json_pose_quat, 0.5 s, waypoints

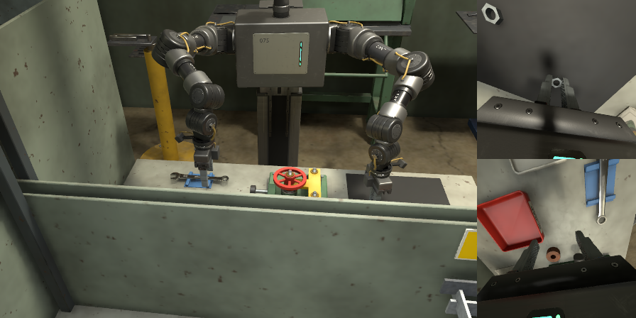R 628 -240 149, 0 0 -100, -100 6 0, 72. L 598 323 25, 0 0 -100, 98 20 0, 18. Camera 1691 -22 1019, -80 -8 -60, -7 100 -4
{"right": {"position": [0.628, -0.240, 0.149], "rotation": [0.001, -0.684, 0.729, 0.000], "gripper": 0.072}, "left": {"position": [0.598, 0.323, 0.025], "rotation": [0.001, -0.633, -0.774, 0.001], "gripper": 0.018}}

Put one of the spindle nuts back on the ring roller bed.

{"left": {"position": [0.597, 0.292, 0.117], "rotation": [0.001, -0.511, -0.859, -0.001], "gripper": 0.000}}
